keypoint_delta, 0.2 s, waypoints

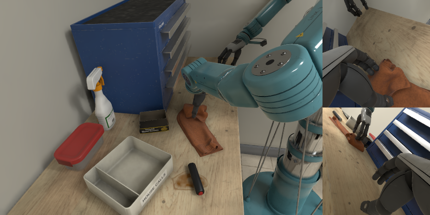R 275 451 942, -33 92 -21, -78 -39 -49, 51, tips 15 14 124, 21 79 125, 4 79 125. L 86 463 637, -17 98 4, -29 -1 -96, 60, tips 15 -9 124, 21 -84 125, 4 -85 125. Base. Camera 512, -5 57 82, 100 9 0

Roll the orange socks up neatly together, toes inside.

R500500500t500499500i500500501m500500500 L502488510496495492496505482t500500500i500500500m500501500 B500500500
